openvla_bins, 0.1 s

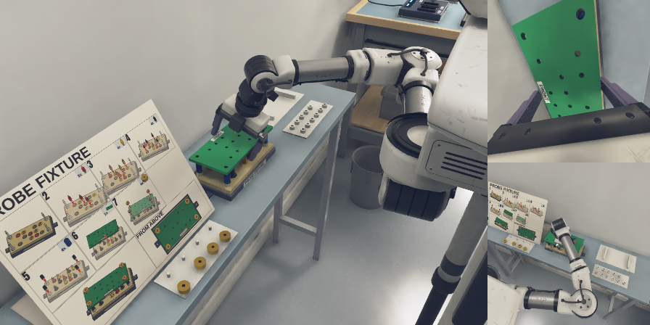R -25 -51 1081, -28 64 71, 81 56 -18, 110. Base. Camera 710, -1 -79 -61

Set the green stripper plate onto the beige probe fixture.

127 128 129 128 128 128 255 128 128 128
